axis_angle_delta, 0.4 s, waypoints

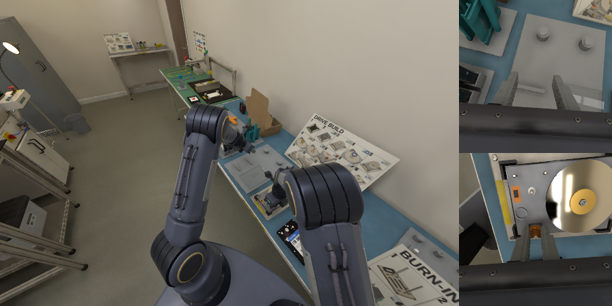R 428 20 50, 0 0 -100, 87 -50 0, 15. L 652 248 126, 60 -22 -76, -34 -94 0, 50. Camera 44 41 736, 61 34 -72, 49 -87 0

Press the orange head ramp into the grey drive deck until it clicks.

right position: 0.0 0.0 -1.1; rotation: -0.56 0.77 -0.30 0.1; gripper: 0.7
left position: 0.0 0.0 0.0
